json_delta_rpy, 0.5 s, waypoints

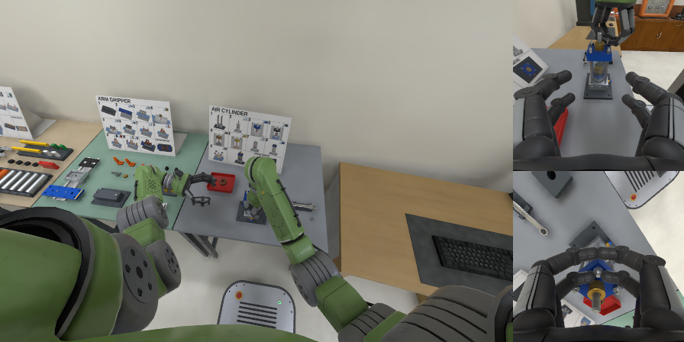R 423 46 149, 0 0 -100, -77 64 0, 0, tips 18 -6 130, 18 5 130, -18 11 131, -18 -13 131. L 461 258 160, 0 -97 -26, -100 0 0, 72, tips 18 44 147, 18 -44 147, -18 -43 147, -18 44 146. Base. Camera 105 12 839, 58 8 -81, 14 -99 0

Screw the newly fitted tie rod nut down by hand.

{"right": {"position": {"x": -6.3, "y": 9.6, "z": -0.8}, "rotation": {"roll": -0.1, "pitch": -0.2, "yaw": -35.1}, "thumb": {"thumb_x": 0.0, "thumb_y": 7.3, "thumb_z": -4.5}, "index": {"index_x": 0.0, "index_y": -10.5, "index_z": -6.5}, "middle": {"middle_x": 0.0, "middle_y": -13.6, "middle_z": -7.5}, "ring": {"ring_x": 0.0, "ring_y": 13.4, "ring_z": -7.4}}, "left": {"position": {"x": 0.1, "y": 0.6, "z": -0.3}, "thumb": {"thumb_x": 0.0, "thumb_y": -0.1, "thumb_z": 0.0}, "index": {"index_x": 0.0, "index_y": -0.1, "index_z": 0.0}, "middle": {"middle_x": 0.0, "middle_y": -0.3, "middle_z": 0.0}, "ring": {"ring_x": 0.0, "ring_y": -0.4, "ring_z": 0.8}}, "base": {"forward": 0.0, "left": 0.1, "turn_left": 0.0}}
